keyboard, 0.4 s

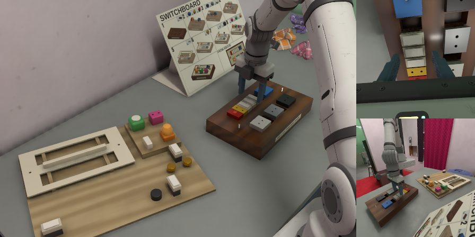R 222 692 992, 0 100 0, 73 1 -68, 59. Base. Camera 788, -1 62 78, 100 1 0

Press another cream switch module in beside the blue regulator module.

> a53 s71 e5
